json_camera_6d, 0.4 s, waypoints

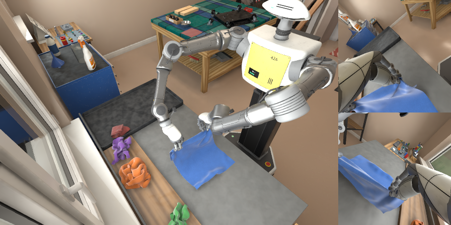R 51 187 1077, 12 74 66, 58 49 -66, 0, tips 17 42 135, 26 53 135, 6 53 136, -11 52 131. L 220 91 1152, 11 73 67, 58 50 -64, 0, tips 17 -43 136, 28 -54 136, 8 -55 136, -11 -51 131. Base. Camera 1061, -7 -69 -72
{"right": {"position": [0.051, 0.187, 1.077], "rotation": [0.808, -0.459, 0.370, 0.577, 0.487, -0.655], "gripper": 0.000, "thumb": [0.017, 0.042, 0.135], "index": [0.026, 0.053, 0.135], "middle": [0.006, 0.053, 0.136], "ring": [-0.011, 0.052, 0.131]}, "left": {"position": [0.220, 0.091, 1.152], "rotation": [0.805, -0.462, 0.373, 0.583, 0.502, -0.639], "gripper": 0.000, "thumb": [0.017, -0.043, 0.136], "index": [0.028, -0.054, 0.136], "middle": [0.008, -0.055, 0.136], "ring": [-0.011, -0.051, 0.131]}, "base": [0.000, 0.000, 0.000]}

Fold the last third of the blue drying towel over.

{"right": {"position": [0.036, 0.189, 1.112], "rotation": [0.805, -0.465, 0.369, 0.576, 0.460, -0.676], "gripper": 0.000, "thumb": [0.020, 0.067, 0.125], "index": [0.022, 0.041, 0.130], "middle": [0.006, 0.045, 0.132], "ring": [-0.011, 0.052, 0.131]}, "left": {"position": [0.206, 0.092, 1.186], "rotation": [0.805, -0.463, 0.370, 0.579, 0.479, -0.660], "gripper": 0.000, "thumb": [0.021, -0.071, 0.125], "index": [0.022, -0.040, 0.130], "middle": [0.006, -0.046, 0.132], "ring": [-0.011, -0.052, 0.131]}, "base": [0.000, 0.000, 0.000]}
